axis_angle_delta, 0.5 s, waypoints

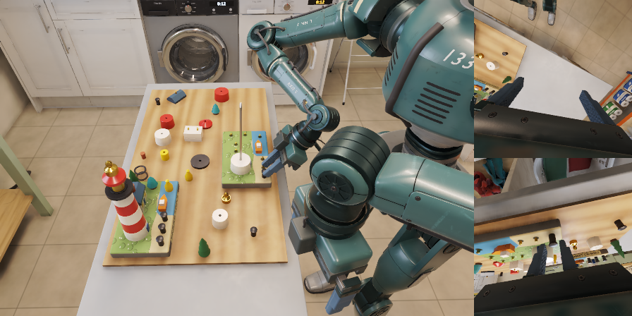R 345 -144 925, 58 -13 -80, 22 98 0, 26. L 420 240 1149, 0 0 -100, 0 100 0, 110. Base. Camera 582 422 1595, -18 -67 -72, -96 27 -1

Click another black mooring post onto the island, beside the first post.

right position: 4.0 -17.6 1.8; rotation: 0.07 0.09 -0.99 4.5; gripper: 2.9
left position: 0.0 0.0 0.0
base: 0.0 0.0 0.0
